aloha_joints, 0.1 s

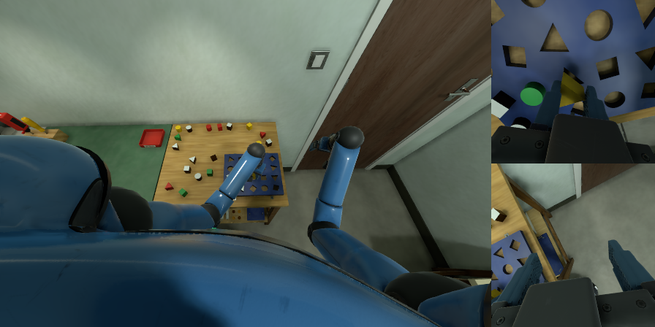R joints 0 17 113 0 -104 0, 586 -215 1030, 43 0 -90, 0 -100 0, 94. L joints -20 10 91 0 -102 7, 475 71 846, 0 0 -100, -23 -97 0, 33. Torso joints 728. Base. Camera 95 17 1636, 48 13 -87, 25 -97 0
[-0.351, 0.182, 1.594, -0.001, -1.778, 0.117, 0.35, -0.005, 0.298, 1.969, -0.007, -1.819, 0.003, 1.00, 0.728, 0.000, 0.000, 0.000]

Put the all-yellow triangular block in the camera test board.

[-0.348, 0.182, 1.550, 0.003, -1.739, 0.110, 0.00, -0.005, 0.298, 1.970, -0.007, -1.819, 0.003, 1.00, 0.728, 0.000, 0.000, 0.000]
